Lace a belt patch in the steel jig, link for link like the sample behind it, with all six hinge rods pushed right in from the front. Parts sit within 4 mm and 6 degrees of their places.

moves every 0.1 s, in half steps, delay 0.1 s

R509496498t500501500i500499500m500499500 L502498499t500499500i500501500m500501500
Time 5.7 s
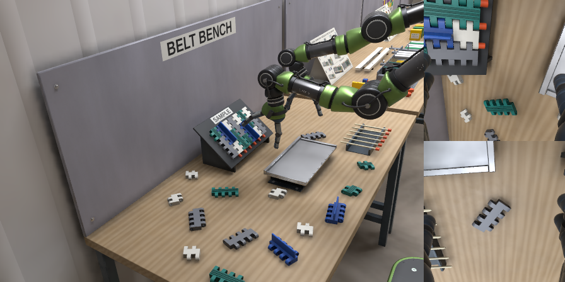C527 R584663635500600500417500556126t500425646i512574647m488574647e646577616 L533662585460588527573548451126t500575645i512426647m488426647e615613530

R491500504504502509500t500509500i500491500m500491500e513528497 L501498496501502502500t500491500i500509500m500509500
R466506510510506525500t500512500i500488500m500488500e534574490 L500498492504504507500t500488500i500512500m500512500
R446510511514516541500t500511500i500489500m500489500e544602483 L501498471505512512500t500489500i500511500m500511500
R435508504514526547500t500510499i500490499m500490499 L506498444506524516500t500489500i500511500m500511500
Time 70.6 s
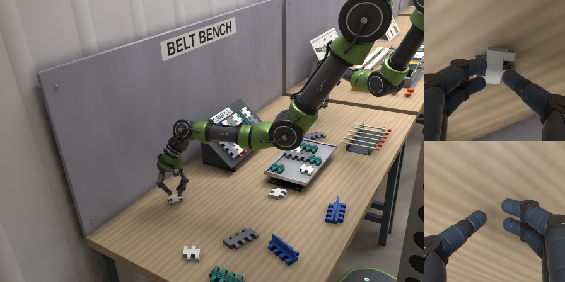C527 R623687705501600500501500400016t500483645i512516646m488516646e657628608 L450691541500600501404500472016t500517645i512484647m488484647e547626514

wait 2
L501504498500502500500
L500510500
L500518500500504500500
L500524500
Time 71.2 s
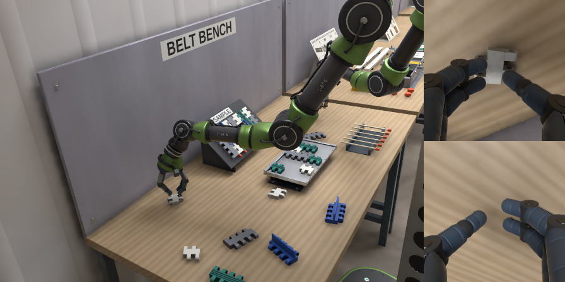C527 R623687705501600500501500400016t500483645i512516646m488516646e657628608 L450692542500600500404500473016t500517645i512484647m488484647e547626514

L501524498
L501522498t500496500i500505500m500504500
L501516498t500495500m500505500
L502512499t500495500i500506500m500505500
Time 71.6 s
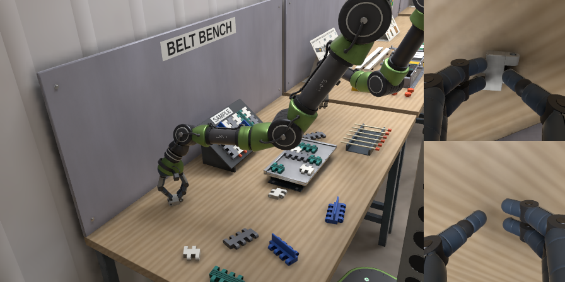C527 R623687705501600500501500400016t500483645i512516646m488516646e657628608 L450696542500600500403500474015t500517645i512485647m488484647e546625514

Lt500495500i500506500m500505500
Lt500495500i500506500m500505500
Lt500499500i500506500m500505500
Lt500498499i500503499m500502499
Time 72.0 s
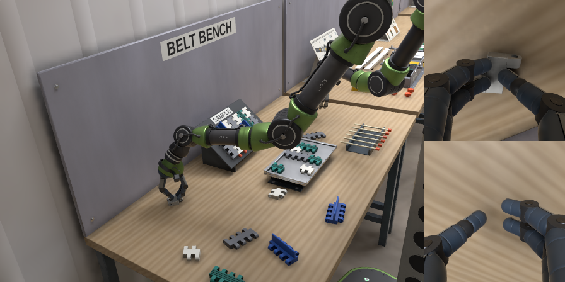C527 R623687705500600500501500400016t500483645i512516646m488516646e657628608 L450697542500600500403500474006t500512646i512489648m488489647e546625514

Lt500492496i500507497m500506497
Lt500485493i500511495m500510495
L501506498t500482492i500514494m500513494
hold
L502498499
L506488502500496500500
L518460509500486500500
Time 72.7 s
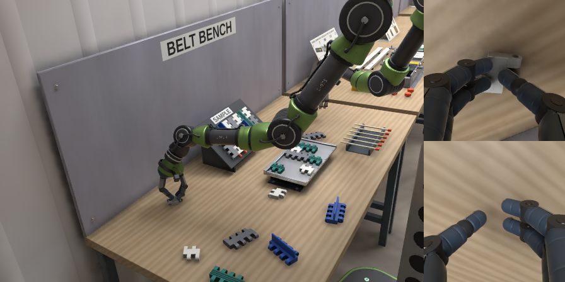C527 R623687705501600500501500400016t500483645i512516646m488516646e657628608 L450697542500600500404500474006t500512646i512490647m488490647e546625514

L537430518500470500500
L566408534500448500500
L591400547500428500500
L607400559500412500500
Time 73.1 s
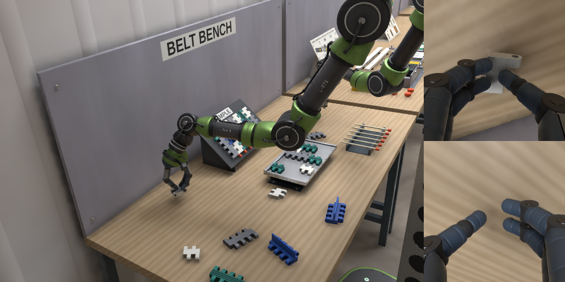C527 R623687705501600500501500400016t500483645i512516646m488516646e657628608 L456686545500600501410500456006t500512646i512490647m488490647e549627515

L616408563500404500500
L619430568503404503500
L618454570510410509500
L616478572524422521500
